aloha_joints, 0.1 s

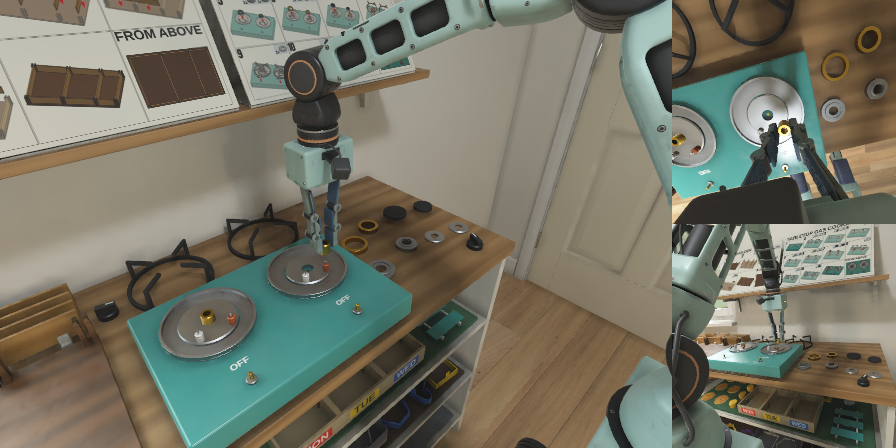R joints 13 32 32 87 -18 67 22, 553 88 906, 0 0 -100, 0 -100 0, 20. Torso joints 231. Base. Camera 101 426 1291, 66 -53 -53, -64 -77 -2
[0.220, 0.551, 0.554, 1.521, -0.306, 1.162, 0.390, 0.15, 0.231, 0.000, 0.000, 0.000]

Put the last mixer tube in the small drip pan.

[0.161, 0.600, 0.544, 1.471, -0.323, 1.158, 0.433, 0.00, 0.231, 0.000, 0.000, 0.000]
